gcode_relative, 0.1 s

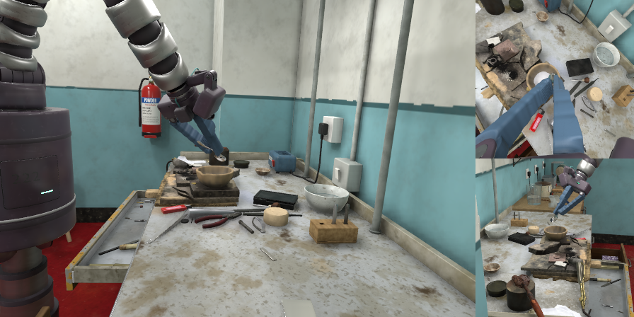R 436 344 155, 5 62 -78, 94 23 24, 5. Camera 982 -275 304, -59 78 -20, 79 61 5

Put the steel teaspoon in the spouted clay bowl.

G91 G1 X-5.9 Y3.2 Z-0.5 A-0.4 B0.1 C0.4 S0.5
